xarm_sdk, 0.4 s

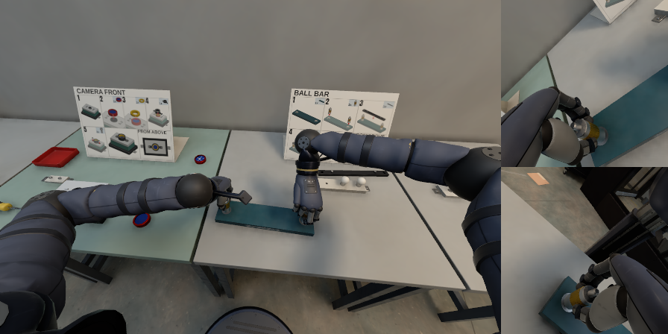R 437 -120 66, 0 0 -100, -99 -15 0, 18, tips 15 30 124, 23 63 125, 6 63 125, -10 40 60, -21 40 54. L 439 140 67, 0 0 -100, -100 3 0, 18, tips 15 -29 124, 24 -63 125, 6 -62 125, -10 -40 60, -21 -39 54. Camera 131 12 558, 70 10 -71, 14 -99 0
right.set_servo_cartesian([436.9, -119.8, 65.6, 180.0, -0.1, -81.5])
right.set_gripper_position(155)
right.move_thumb(14.7, 30.5, 123.8)
right.move_index(23.2, 63.5, 125.4)
right.move_middle(6.4, 62.6, 125.3)
right.move_ring(-9.7, 39.7, 60.4)
right.move_little(-20.8, 39.7, 54.5)
left.set_servo_cartesian([439.1, 139.8, 67.0, 179.7, 0.0, -91.6])
left.set_gripper_position(159)
left.move_thumb(15.3, -29.5, 124.5)
left.move_index(23.7, -62.5, 125.4)
left.move_middle(6.4, -62.2, 124.6)
left.move_ring(-9.7, -40.2, 59.6)
left.move_little(-21.1, -39.5, 54.3)

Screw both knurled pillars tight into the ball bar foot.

right.set_servo_cartesian([437.0, -119.7, 66.5, 179.8, 0.4, -125.8])
right.set_gripper_position(24)
right.move_thumb(19.3, 65.4, 107.3)
right.move_index(20.2, 42.5, 117.4)
right.move_middle(5.3, 43.4, 116.1)
right.move_ring(-9.6, 41.3, 56.5)
right.move_little(-21.2, 40.7, 51.2)
left.set_servo_cartesian([439.3, 139.8, 66.8, 179.8, -0.1, -136.0])
left.set_gripper_position(14)
left.move_thumb(19.6, -67.6, 106.4)
left.move_index(21.0, -41.7, 117.5)
left.move_middle(5.1, -46.3, 116.6)
left.move_ring(-9.7, -41.2, 56.6)
left.move_little(-21.1, -40.5, 52.3)
